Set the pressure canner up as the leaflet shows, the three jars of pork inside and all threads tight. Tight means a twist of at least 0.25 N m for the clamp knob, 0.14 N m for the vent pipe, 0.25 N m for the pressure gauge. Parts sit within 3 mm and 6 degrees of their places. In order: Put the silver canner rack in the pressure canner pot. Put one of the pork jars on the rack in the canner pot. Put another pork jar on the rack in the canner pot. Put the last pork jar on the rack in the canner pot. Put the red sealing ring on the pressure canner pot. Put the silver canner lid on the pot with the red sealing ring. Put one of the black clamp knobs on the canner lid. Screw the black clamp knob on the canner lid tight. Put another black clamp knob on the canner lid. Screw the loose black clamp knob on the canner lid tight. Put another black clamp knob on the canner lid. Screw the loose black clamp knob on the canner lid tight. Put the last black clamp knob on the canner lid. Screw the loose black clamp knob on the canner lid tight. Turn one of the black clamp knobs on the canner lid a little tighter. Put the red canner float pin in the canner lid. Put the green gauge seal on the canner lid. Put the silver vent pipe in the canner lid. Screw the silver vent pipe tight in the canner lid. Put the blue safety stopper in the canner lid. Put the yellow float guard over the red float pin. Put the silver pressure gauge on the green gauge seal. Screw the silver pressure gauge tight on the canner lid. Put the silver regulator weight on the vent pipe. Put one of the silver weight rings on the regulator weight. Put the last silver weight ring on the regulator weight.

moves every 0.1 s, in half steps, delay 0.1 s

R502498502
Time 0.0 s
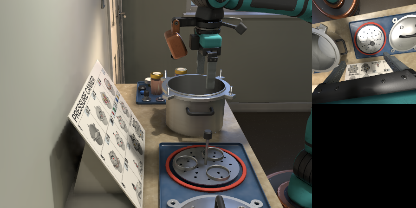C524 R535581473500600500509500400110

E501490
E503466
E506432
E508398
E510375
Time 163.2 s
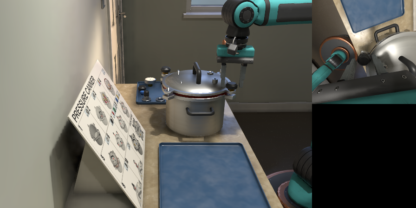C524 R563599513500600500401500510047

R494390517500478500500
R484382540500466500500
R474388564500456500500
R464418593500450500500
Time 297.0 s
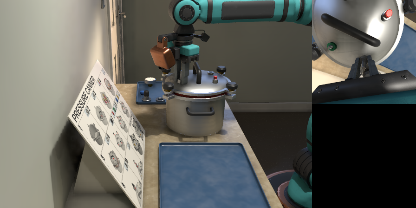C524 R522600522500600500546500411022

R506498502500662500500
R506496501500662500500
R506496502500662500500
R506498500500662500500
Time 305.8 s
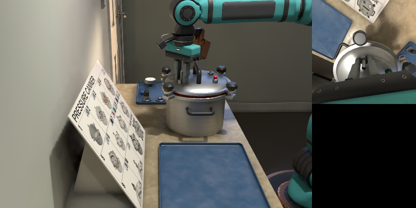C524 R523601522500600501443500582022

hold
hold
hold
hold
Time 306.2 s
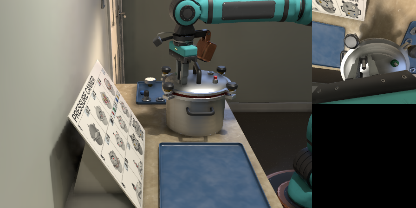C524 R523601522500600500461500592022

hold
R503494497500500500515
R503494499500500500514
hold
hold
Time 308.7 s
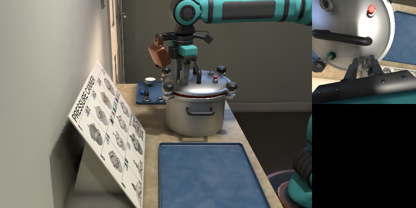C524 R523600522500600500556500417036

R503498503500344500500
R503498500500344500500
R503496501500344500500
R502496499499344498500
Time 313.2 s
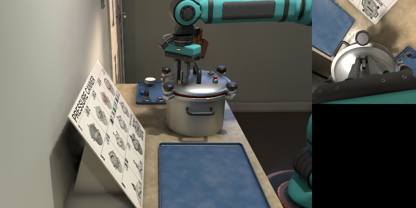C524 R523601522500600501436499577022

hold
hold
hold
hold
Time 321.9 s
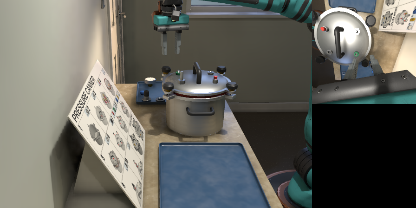C524 R512583544500600500408500460036

R452556617502446501500
R454558617502446501500
R455558617501446503500
R455562617502446501500
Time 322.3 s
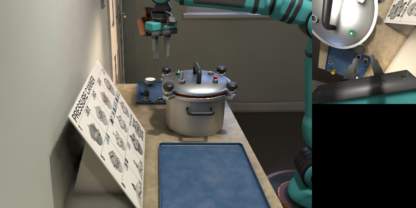C524 R504591562500600500423500436036

R454564614501446501500
R456568610501446501500
R454572604500446500500
R458576599500446500500
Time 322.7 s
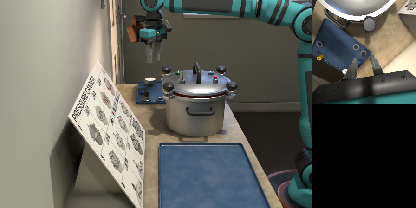C524 R497601579500600500444500417036

R462582594500446500500
R465590588501446502500
R467598580501446502500
R472608565501448502500
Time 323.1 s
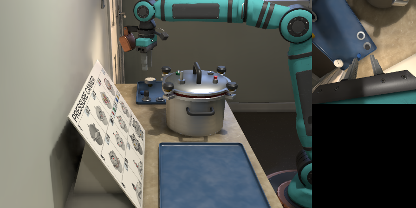C524 R491614593500600499470500405036

R477612552502450499500
R486598531502460500500
R493578519502470500500
R497548506
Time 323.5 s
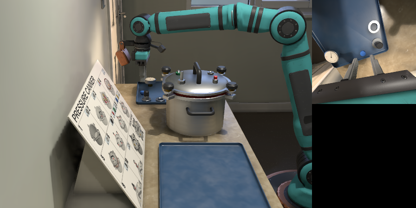C524 R487630601501600500494500400036

R500524502500492502500
hold
hold
hold
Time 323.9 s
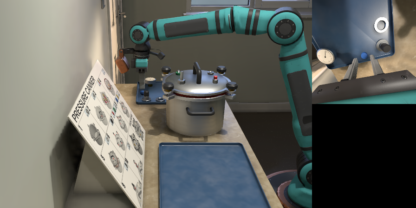C524 R487635602500600500499500400036

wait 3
R502496496
hold
hold
R502512496
R502526494
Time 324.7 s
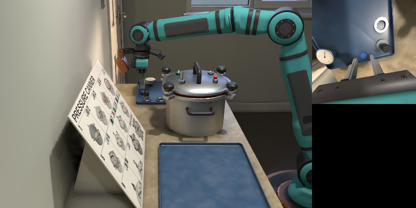C524 R487635601500600500499500400036

R502538496
R500538498
R500526500
hold
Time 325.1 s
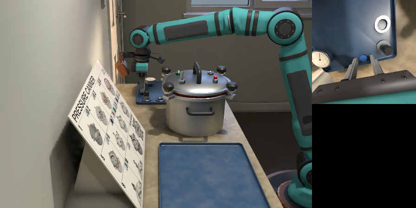C524 R487640601500600500499500400036

hold
R502500498
R502498498500500500464
hold
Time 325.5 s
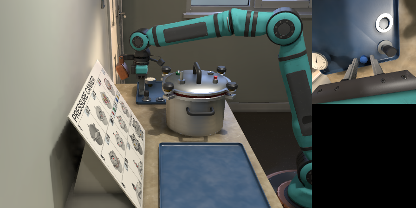C524 R487642601500600500499500400036

hold
hold
R502494498
R502478498
R504458498
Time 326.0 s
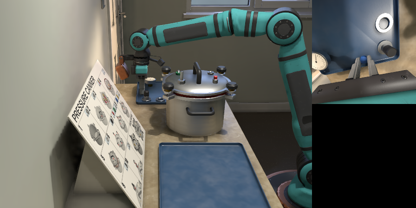C524 R487642601500600500499500400020

R504432496
R504416496
R504414496
R504424496
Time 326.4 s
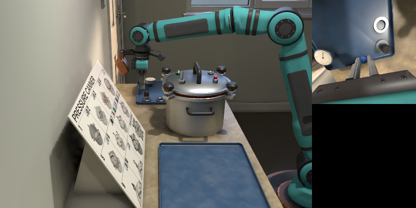C524 R487633601500600500499500400020

R502446496
hold
hold
hold
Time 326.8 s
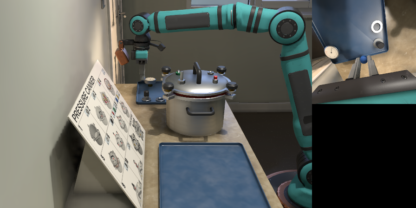C524 R487625601500600500499500400020

hold
R518480486
R534462472
R558438454
R575422437
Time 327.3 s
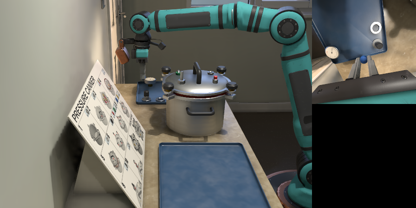C524 R489622599500600500499500400020

R585414427
R591408419
R593406415
R595404415
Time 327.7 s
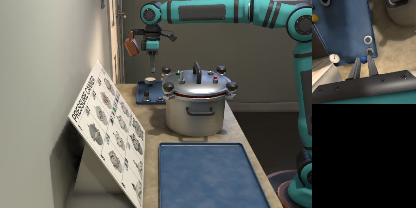C524 R501610588500600500499500400020

R597404417
R599404417
R601408417
R601412415
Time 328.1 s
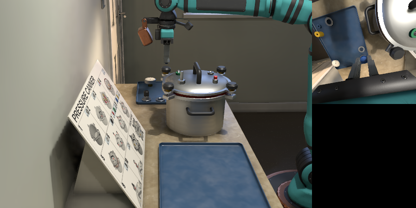C524 R515596576500600500499500400020

R603418413
R605422411
R609432409
R613446407
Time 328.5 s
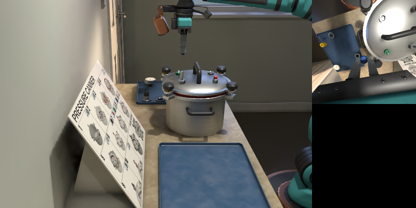C524 R531584563500600500499500400020

R607476411
R595508421
R574546439
R552574456
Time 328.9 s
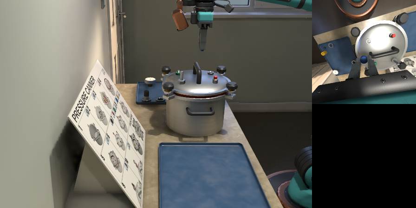C524 R546580550500600500499500400020

R530582474
R514574486
R506550496
hold
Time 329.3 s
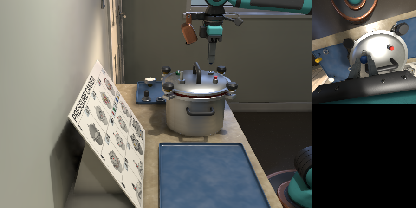C524 R550592546500600500499500400020

hold
hold
hold
hold
hold
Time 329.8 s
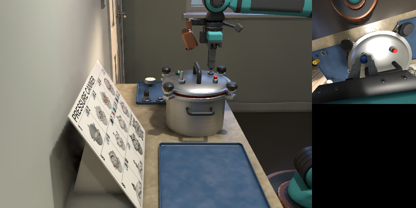C524 R551595546500600500499500400020

hold
R502498502
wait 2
R502508500
R502516500
R504522500
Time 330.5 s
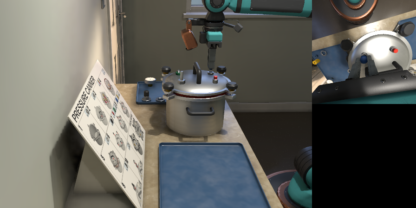C524 R551596546500600500499500400020

R504522500
R504520500
R504518500
hold
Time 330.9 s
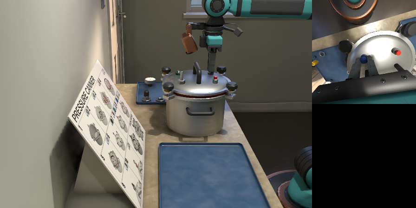C524 R551599546500600500499500400020

hold
hold
hold
R504502502
R504496502
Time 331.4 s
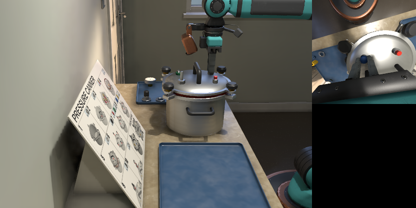C524 R551599546500600500499500400020

hold
hold
hold
R504496502500500500515
R504496502500500500512
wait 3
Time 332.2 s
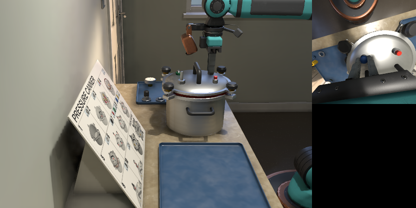C524 R551599546500600500499500400020

hold
hold
hold
R502478500
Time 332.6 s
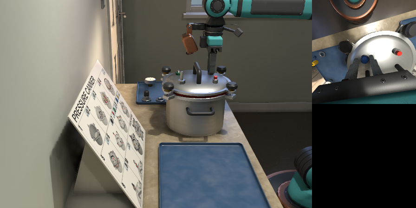C524 R551599546500600500499500400032

R502456502
R500432510
R500424524500500500507
R496438554
